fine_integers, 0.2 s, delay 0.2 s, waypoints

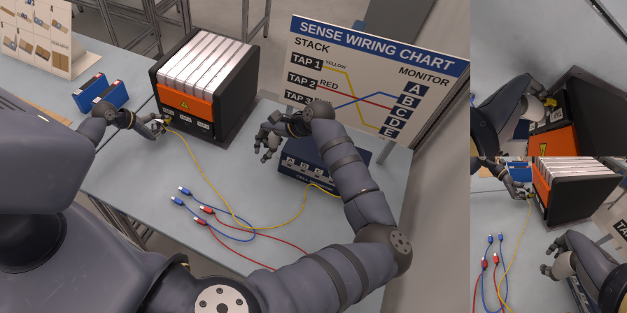R 532 -96 1006, -42 15 -89, 63 76 -17, 13, tips 15 27 124, 15 66 125, 7 43 74, -10 41 66, -21 39 60. L 585 282 912, 90 -41 -14, 22 16 96, 0, tips 10 -36 123, 16 -57 126, 7 -46 64, -10 -43 56, -22 -42 51. Base. Camera 35 -267 1692, 53 27 -80, 46 -89 1
53189,-9582,100577,-9615,-24962,136,1299,1502,2696,12430,1526,6643,12541,667,4347,7388,-957,4063,6618,-2107,3874,5979,58536,28198,91220,13540,11154,6674,23,996,-3616,12265,1631,-5726,12590,652,-4552,6361,-1016,-4268,5575,-2221,-4213,5096,0,0,0

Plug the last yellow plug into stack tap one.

52743,-8705,100072,-9549,-24988,161,1321,1524,2787,12427,1475,6580,12539,661,4354,7337,-959,4070,6472,-2084,3867,5982,59151,28305,91420,13506,11095,6782,0,1796,-6216,11265,2212,-2633,11022,649,-4472,6233,-1024,-4279,5540,-2158,-4166,5096,-16,0,7
